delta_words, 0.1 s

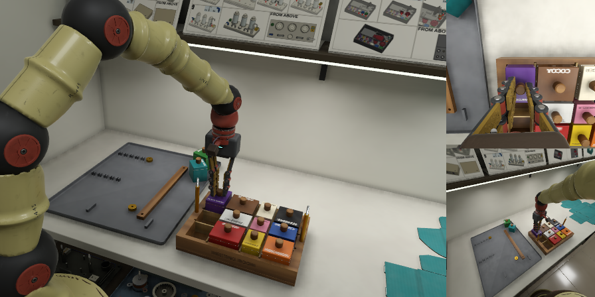R 26 579 888, 0 100 0, 95 0 -30, 18. Base. Camera 1545, 3 45 89, 100 -6 0

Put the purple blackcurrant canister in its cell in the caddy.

R down 5 tipaway 0 close 18 B500500500
